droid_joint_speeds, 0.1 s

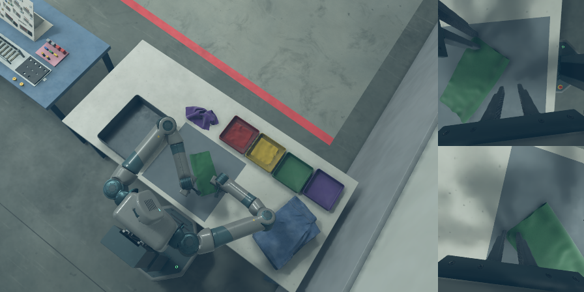R joints 82 40 -105 122 75 -74 -102, 477 -161 813, -1 4 -100, -10 99 4, 28. L joints 98 4 -116 132 74 -70 46, 365 -17 858, 10 1 -99, -99 -10 -10, 37. Torso joints 701. Base. Camera 24 -355 2976, 30 16 -94, 58 -81 5

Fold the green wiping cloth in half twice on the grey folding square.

[0.00, 0.00, 0.00, 0.00, 0.00, 0.00, 0.00, 0.79, 0.00, 0.00, 0.00, 0.00, 0.00, 0.00, 0.00, 0.71, 0.000, 0.000, 0.000, 0.00]
